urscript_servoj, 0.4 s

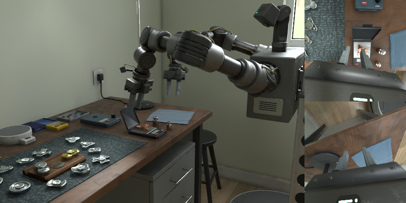R joints 111 1 -102 73 -69 30 -96, 560 38 77, -5 26 -96, -99 9 7, 43. L joints 142 62 -131 105 -78 15 -64, 502 485 124, 27 -2 -96, -21 -98 -4, 32. Torso joints 492. Camera -218 1529 482, 50 -82 -26, -86 -52 -2
servoj([1.9302, 0.0097, -1.7878, 1.2758, -1.2040, 0.5213, -1.6756]) # right
rq_move(155) # right
servoj([2.4863, 1.0758, -2.2819, 1.8260, -1.3665, 0.2616, -1.1180]) # left
rq_move(181) # left
set_torso([0.492])

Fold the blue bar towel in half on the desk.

servoj([1.9144, -0.1127, -1.8040, 1.0874, -1.1995, 0.5519, -1.6186]) # right
rq_move(181) # right
servoj([2.3632, 0.8778, -2.2226, 1.7618, -1.2727, 0.4434, -1.2637]) # left
rq_move(190) # left
